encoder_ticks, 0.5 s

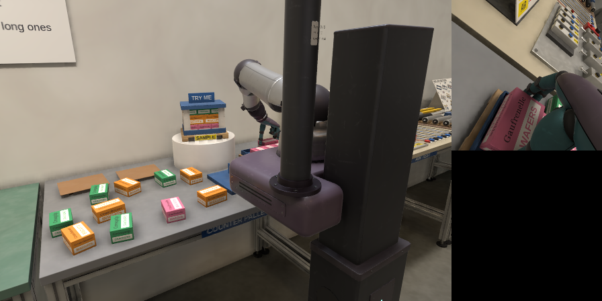R joints 12 79 -36 42 -2 48 75, 675 -393 904, 2 -4 -100, 1 -100 4, 83, tips 15 -5 125, 24 94 127, 6 93 126, -10 43 56, -22 41 51. Torso joints 757. Base. Camera -392 490 1275, 82 -49 -29, -52 -86 -3
2189,2943,1634,2524,2029,2589,2897,83,15,-5,125,24,94,127,6,93,126,-10,43,56,-22,41,51,757,0,0,2048

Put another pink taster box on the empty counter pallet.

2190,2958,1633,2522,2030,2579,2906,68,16,4,127,24,92,127,6,85,125,-10,42,56,-21,41,51,757,0,0,2048
